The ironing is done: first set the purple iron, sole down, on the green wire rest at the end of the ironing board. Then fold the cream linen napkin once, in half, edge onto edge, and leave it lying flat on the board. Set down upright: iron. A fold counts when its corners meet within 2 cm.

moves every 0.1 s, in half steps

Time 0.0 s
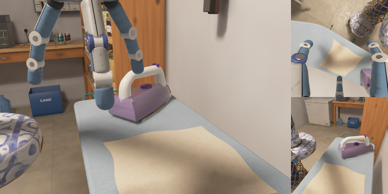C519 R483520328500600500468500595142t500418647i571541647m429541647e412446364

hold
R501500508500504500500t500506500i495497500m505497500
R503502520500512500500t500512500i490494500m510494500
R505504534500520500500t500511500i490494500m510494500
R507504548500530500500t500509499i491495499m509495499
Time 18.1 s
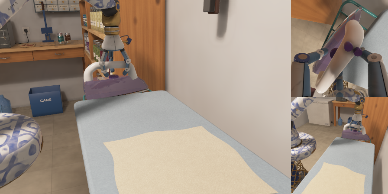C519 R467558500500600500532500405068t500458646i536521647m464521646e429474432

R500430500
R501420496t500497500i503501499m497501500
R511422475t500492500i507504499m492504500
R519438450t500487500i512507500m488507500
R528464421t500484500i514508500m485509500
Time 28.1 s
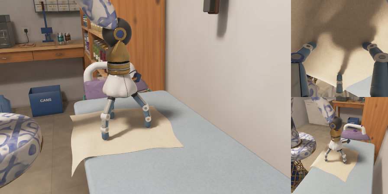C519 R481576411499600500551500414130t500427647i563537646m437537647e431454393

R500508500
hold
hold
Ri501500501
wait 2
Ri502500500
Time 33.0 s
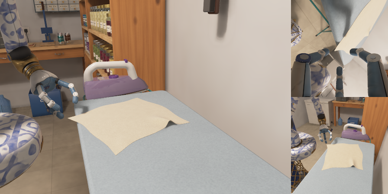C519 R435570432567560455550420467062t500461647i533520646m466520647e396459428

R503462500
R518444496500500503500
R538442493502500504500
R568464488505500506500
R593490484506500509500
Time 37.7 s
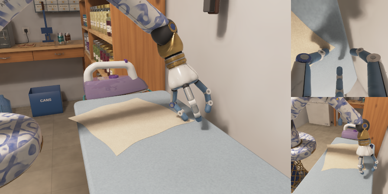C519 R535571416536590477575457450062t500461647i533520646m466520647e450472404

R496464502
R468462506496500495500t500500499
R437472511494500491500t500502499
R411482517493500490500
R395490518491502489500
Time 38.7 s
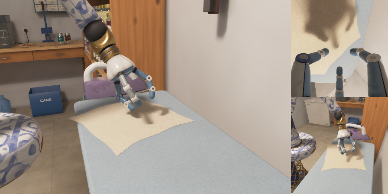C519 R492563423553578467565438456062t500461646i533520646m466520647e419454411

R388498517488502489500
R390498519488502489500
R390498519491500489500
R388498517489500487500
R388500517489502487500
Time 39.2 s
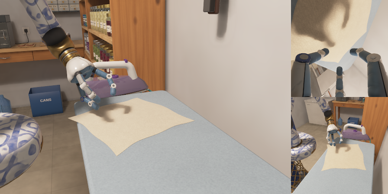C519 R466562427561570462558428462062t500461646i533520646m466520647e405451414

R388502517489502487500
R391508517489502487500
R403526514490502490500
R423542511492502494500
R445542507495502496500
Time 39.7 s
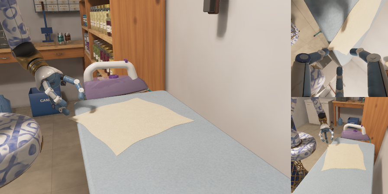C519 R439568431568559456549419468062t500461646i533520646m466520647e395456425

R465532504497502498500
R483518503
hold
hold
hold
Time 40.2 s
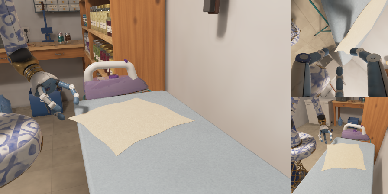C519 R436571431568558455548419468062t500461646i533520646m466520647e393460430

R509510494t500502500i498498500m503498500
R518520489502498501500t500505499i493496498m507496498
R523524485t500501500i498499500m502499500
R525524483i502501500m498501500
R523520485i504502501
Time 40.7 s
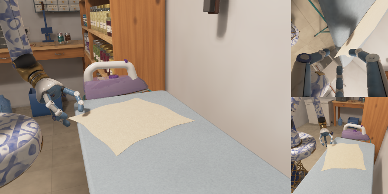C519 R441577428568559456549419468057t500463646i531518646m469518646e395462433

R519516487
R510508493
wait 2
Rt500502500i498499500m502499500
Rt500505500i496498500m504498500
hold
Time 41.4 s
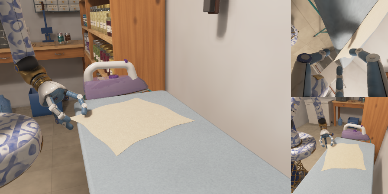C519 R443578427568559456549419468056t500465646i531518646m469518646e396463434

Rt500504500i496498500m503498500
Rt500504500i496498500m503498500
Rt500504500i496498500m503498500
Rt500504500i496498500m503498500
Rt500504500i496497500m503498500
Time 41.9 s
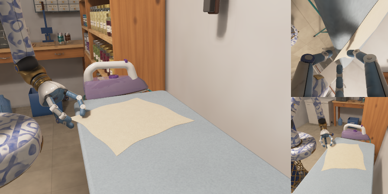C519 R443578427568559456549419468043t500471646i525515646m474515646e396463434

Rt500504500i496497500m503498500
Rt500504500i496497500m503498500
Rt500504500i496498500m503498500
Rt500504500i496498500m503498500
Rt500504500i496498500m503498500
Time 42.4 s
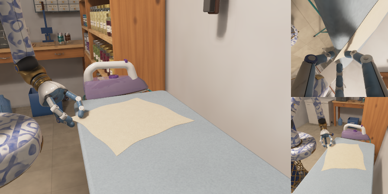C519 R443578427568559456549419468031t500478646i520511646m478513646e396463434

Rt500504500i496498500m503498500
Rt500504500i496498500m503498500
Rt500504500i496498500m503498500
Rt500504500i496497500m503498500
Rt500504501i496497500m503498501
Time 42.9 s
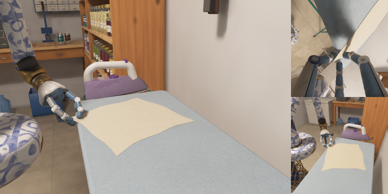C519 R443578427568559456549419468021t500484646i515509647m482510646e396463434

Rt500504500i495496499m503498500
Rt500505500i495496499m504498500
Rt500505500i494495499m505498500
Rt500505500m504498500
Rt500505500i494494499m504498500
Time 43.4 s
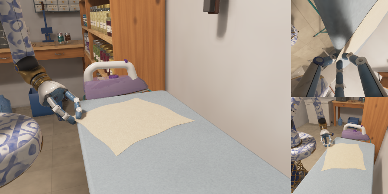C519 R443578427568559456549419468008t500491647i511509648m488507647e396463434

Rt500505500i494494499m504497500
Rt500505500i493493498m505497500
Rt500506500i493492498m505497500
Ri492492497m506496499
Rt500504498i494493497m504497498
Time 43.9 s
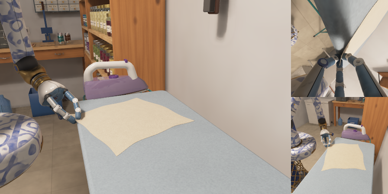C519 R442578427568559456549419468003t500495649i509509650m490506649e395463434

Rt500509495i489490493m510494494
Rt500512493i485487490m514492492
Rt500514493i483486489m516491491
hold
hold
R509488501502500504500
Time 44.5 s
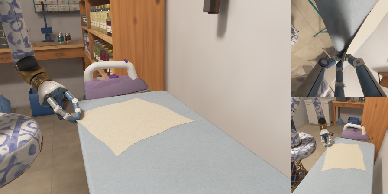C519 R442578427568559456549419468000t500498648i507510649m492504648e396463434

R516472505504498508500
R534462505509492514500
R548460505513488522500m514494492
R549464501516486529500t500512493i486488490m513494492
R547468500516486529500
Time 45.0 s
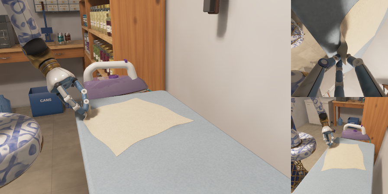C519 R450570428559573466564432465000t500497648i506508649m492503648e401452416

R547474497516486529500
R545480496515484531500i486488490
R545486493513484529500m514493492
R545490493513486529500t500512493i485488490
R544494490512486531500
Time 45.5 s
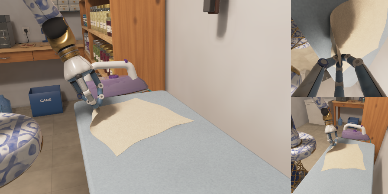C519 R461566427540590483584457468000t500497648i506507649m492504647e405446399

R545494486512484531500
R551496481512486531500
R555496476511488533500
R555498469510490534500
R553500462511492535500
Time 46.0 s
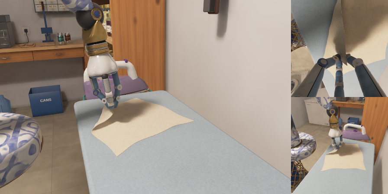C519 R474565422513599496596487474000t500497648i506507649m492504647e416448394

R549504457512500534500
R543506452510508530500
R536506447509514529500
R530506445510518527500
R525508446511524525500
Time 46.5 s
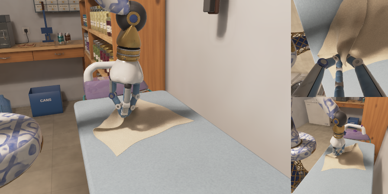C519 R484566409484599506593517467000t500497648i505507649m492504647e433454389

R518508451509526521500
R511510454509528519500
R507510456508532516500
R502512460508532513500
R500514463508530513500
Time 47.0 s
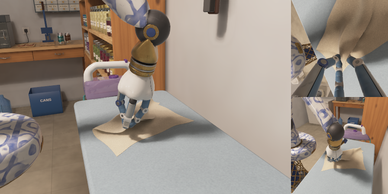C519 R486569398472594521576535446000t500497648i505507649m492503647e442459383

R499514464509532511500
R498516466509532509500
R495516466509534509500
R494518468510534510500
R494516474510528507500
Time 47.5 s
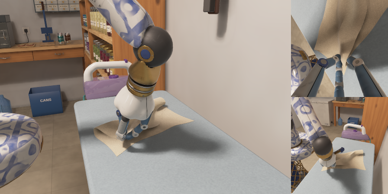C519 R486573390472588537553547430000t500497648i505507649m492503647e445462375

R497514478508524506500
R497508488
hold
hold
hold
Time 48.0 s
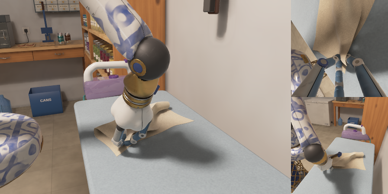C519 R485575387474586543544551426000t500497648i505507649m492503647e446463372

hold
hold
hold
hold
R500500500500500500500
hold
hold
hold
R500500500500500500500
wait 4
Rt500509495i489490492m512495493
Rt500499497i498495495m504500496
Rt500488500i506500498m496504499
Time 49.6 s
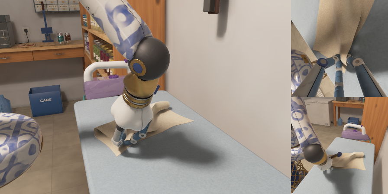C519 R485575387474586544544551426000t500496647i506507648m492503647e446463372

Rt500488500i508501499m494505500
Rt500489500i508502499m494505501
Rt500496499i504502500m497502500
Rm499501500
Rt500501500
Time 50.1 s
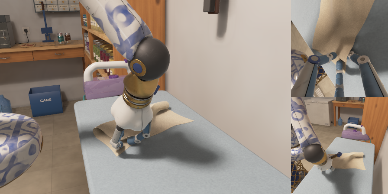C519 R485575387474586544544551426017t500483646i514508646m486508646e446463372

R499498492
R495496479
R494494471
R495492466
R497484470497500500500
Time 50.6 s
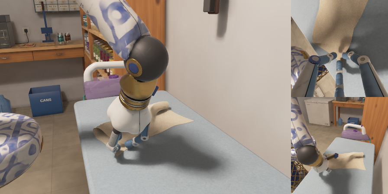C519 R484573381474586544544551426016t500484646i514508646m486508646e445463370

R496474475
R499454487
R504436501
R516444529498498499500
R531470560495494496500
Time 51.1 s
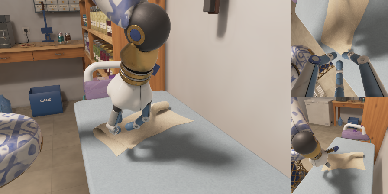C519 R486561382475587542545549425016t500484646i514508646m486508646e439458371

R541490580494494495500
R545498585494494495500
R542500585494494495500
R542502585492494494500
R542502585493494492500
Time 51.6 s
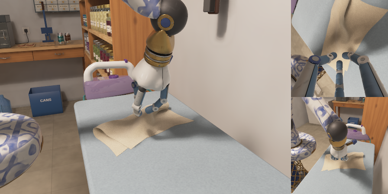C519 R498561404476591533552541425016t500484646i514508646m486508646e444461381

R543502583495496494500
R543502583495496494500
R542502585493494492500
R540502584493494492500
R538502577494496495500
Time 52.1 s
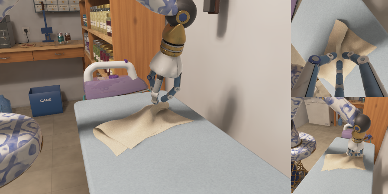C519 R508561424479594527557534425016t500484646i514508646m486508646e450468393

R531502562495496496500
R523502544496498495500
R512500524
R504500508501500498500
R502500501
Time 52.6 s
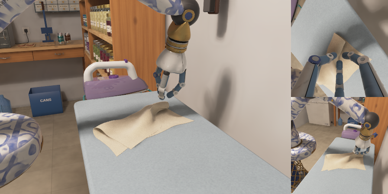C519 R513562434480595524559531426016t500484646i514508646m486508646e453473399

hold
Rt500501500i499499500m501500500
R498502496500494500500
R496508492503488502500t500504499i495497498m505497498
R493514485504480505500t500503500i498499500m502498500
R490518480505472506500t500501499i498499499m502499499
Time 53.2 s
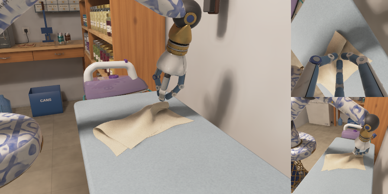C519 R512563433477594523565533431010t500487646i511506646m489506646e455475398

R488520479505468506500t500499501i501501501m499501501
R489522477505466506500t500501500i499500500m501500500
R490522480507468508500t500504499i495497498m505497498
R490522483505470506500t500500501i501500500m499500500
R492522487504478505500t500501500i500499500m500499500
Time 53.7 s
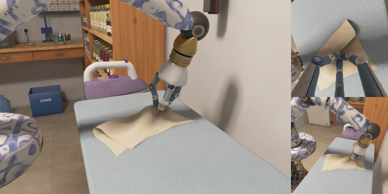C519 R510568428466592520578540453005t500489646i509505645m491505645e459480395

R493524492502488504500t500499501i502501502m498501502
R494528498t500502499i499500500m501500500
R496526502500498500500t500499500i500500501m500500501
R498518503t500499500
hold
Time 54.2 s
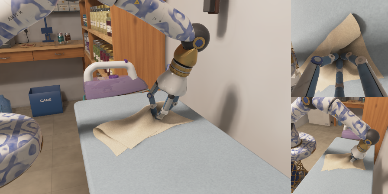C519 R508575427462591518582542460008t500488646i510506647m490506647e461484396

hold
Rm500501500
hold
Ri500501500
R498502499
Rm499501500
hold
Rm499502501
R500502500
Ri501501500
Rm499502501
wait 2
R501502498500502500500m498502501
R507502490500508500500
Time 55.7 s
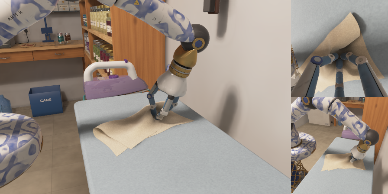C519 R508575426462591519581542459008t500488646i511506646m490505646e461484396

R514502481500516500500i500501501
R516502475500518500500m498503502
R517502473500518500500i500502501
R516502475500520500500
R517502473500520500500
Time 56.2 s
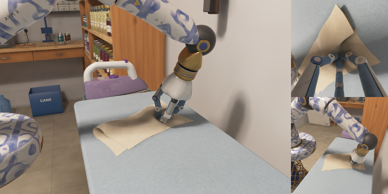C519 R512575421465591524574542448007t500488646i510505646m491505646e462483392

R516502475500518500500m497504502
R515502479500516500500
Ri501503501m497505502
R504502495
hold
Rm497505502
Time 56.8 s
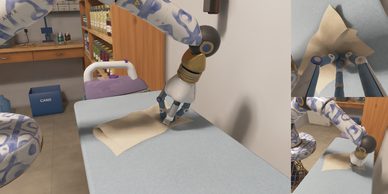C519 R514575417468591528568542441007t500488646i510505646m490505646e463483389

Ri501503501
Rm496506502
hold
hold
Ri501503501
R501502496498504499500
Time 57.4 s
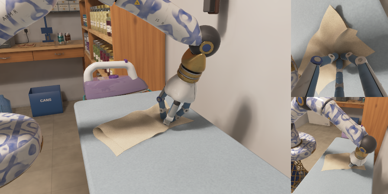C519 R514575417468591528568542441008t500488646i510506646m490506646e463483389

R505502486498516499500m496506503
R508502479500526500500i501503501
R510502473500530500500
R510502473500532500500
R509502474500530500500
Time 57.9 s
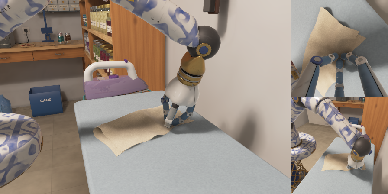C519 R517575412476591535552542426009t500488646i510507647m489506647e461480386

R509502477500526500500
hold
Ri502501501m497505502
R501502498498502499500
hold
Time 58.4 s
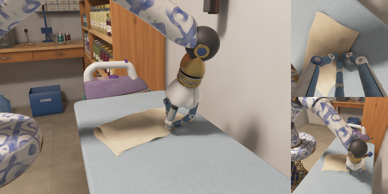C519 R518575410479591536546542421009t500488646i510507647m489506647e460479384

Rm498505502
R500494500500500500500i502500500
R501480498
R498466496i500499500m498503501
R487454488m501497499
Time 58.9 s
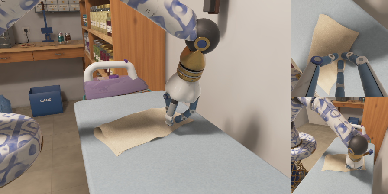C519 R517571410479591536545542421013t500487646i512507647m487511649e459477384

R472458477500498500500i499499500m502496498
R451474462499496502500m502496498
R434490452500496503500
R426498446502494501500
R424500445500494500500
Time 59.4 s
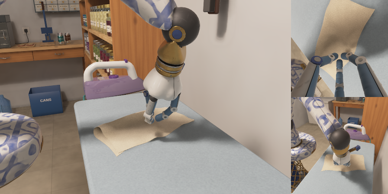C519 R502566398478591536548542423009t500487646i511506647m489506647e449466380

R425500443499494502500
R432502448
R443510456499496502500
R458520469499496502500
R477530483
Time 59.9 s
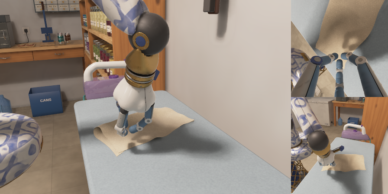C519 R487568388477591535551542425009t500487646i511506647m489506647e441459375

R490538493
R498536496
R500528500
R500516500
hold
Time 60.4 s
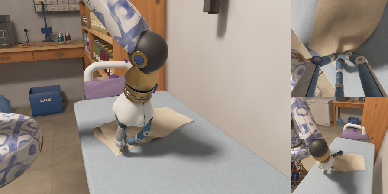C519 R486575387476591535551542425008t500487646i511505647m490505646e445462375

hold
Ri499501500
R498502496m500501501
R494502491
R492500487
R492500487i500502500
R494502491i500502500m498502501
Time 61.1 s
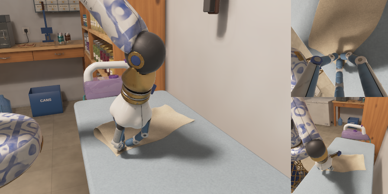C519 R485575385477591535551542425007t500488646i510505646m491505646e444461374

Ri500502500
hold
Ri499503501m497503502
R500500500t500499500i501504501m495504502
R500486500t500493500i506507501m489508502
R501466498t500488500i513511500m483511501
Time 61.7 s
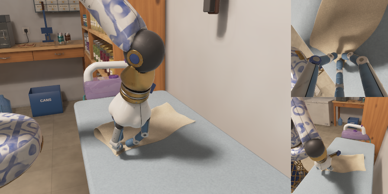C519 R485575384476591535551542425013t500485646i512508647m487508647e443461374

R504448501t500484500i516509500m483510500
R508438506t500483500i516507500m486508499
R524434518498496499500t500486500i512505500m490505499
R544434527495492496500t500492500i507503500m495502500
R558438535492492497500
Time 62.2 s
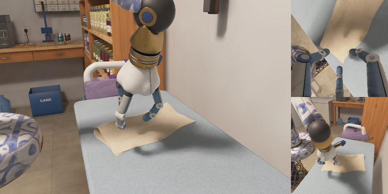C519 R491557388477592532554539425059t500462647i532519647m468519647e438457376

R562440540494492495500
R551452535494492495500
R538466526495494496500
R522480514
hold
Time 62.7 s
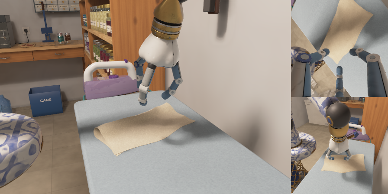C519 R502547394478594526558534426060t500462647i533519647m467519647e441459380

hold
hold
hold
R494482495496500495500t500496500i503502500m497502500
R487460491493498492500t500491500i508504500m492505500
R479444487489498492500t500486500i513507500m487507500
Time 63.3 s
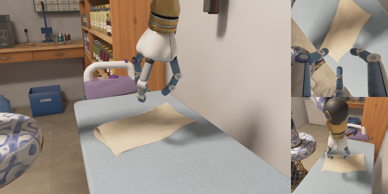C519 R501543393481595524560531426067t500458647i536521647m464521647e437456381

R479440485487500491500t500484500i515508500m485509500
R477436483485500489500t500483500i516509500m484509500
R477436483487500491500t500483500i516509500m484509500
R481448486489500492500t500485500i516509499m484509499
R485460489492500494500t500483500i515509499m485509499
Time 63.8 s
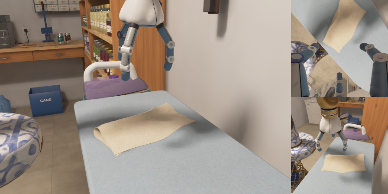C519 R495528389490599513562516423122t500431647i560534647m440535647e423449381

R492476494495500496500i511507499m489506499
Rt500493500
Rt500497499i502501500m498501500
Rt500499500
hold
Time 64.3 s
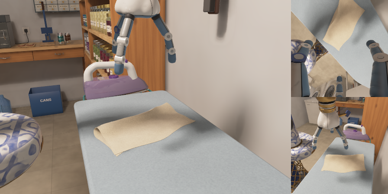C519 R494525388492599511562514423142t500418646i571541646m429541646e420448381

hold
hold
hold
hold
hold
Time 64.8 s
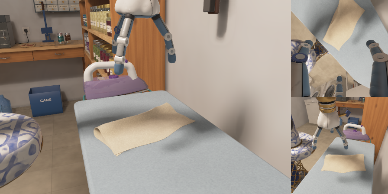C519 R494525388492599511562514423142t500418647i571541646m429541646e420448381

hold
